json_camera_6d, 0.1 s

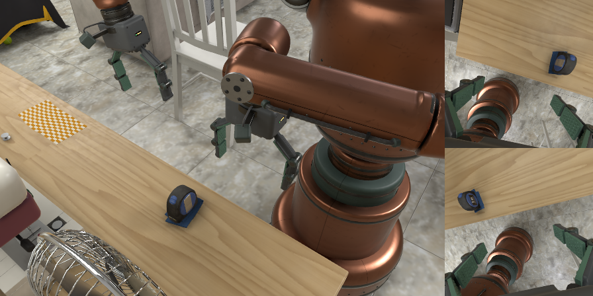R -180 -130 904, 20 79 58, -77 -24 60, 138. L 59 42 750, 1 71 71, -82 -40 41, 138. Camera 1466, -1 -71 -71
{"right": {"position": [-0.180, -0.130, 0.904], "rotation": [-0.609, 0.565, -0.557, -0.767, -0.239, 0.596], "gripper": 0.138}, "left": {"position": [0.059, 0.042, 0.750], "rotation": [-0.567, 0.584, -0.581, -0.823, -0.396, 0.406], "gripper": 0.138}}

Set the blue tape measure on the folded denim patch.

{"done": true}
